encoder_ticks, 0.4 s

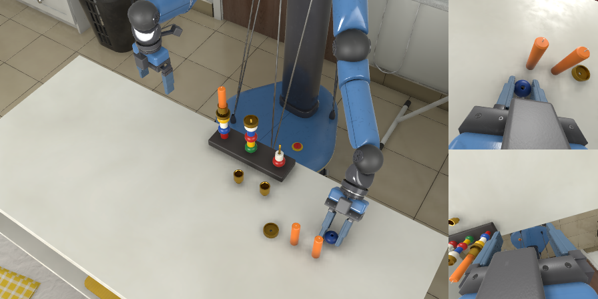R joints -21 48 66 0 -114 21, 638 2 206, 0 0 -100, 0 -100 0, 94. L joints 44 38 39 37 -45 -56, 635 621 23, 70 9 -71, 13 -99 0, 35. Torso joints 667. Camera 1276 889 1217, -44 -44 -78, -67 74 -4
1806,2593,2799,2048,752,2290,94,2549,2481,2492,2467,1540,1413,35,667

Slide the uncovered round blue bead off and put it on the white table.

1806,2593,2799,2048,752,2290,94,2550,2483,2485,2471,1544,1407,33,667
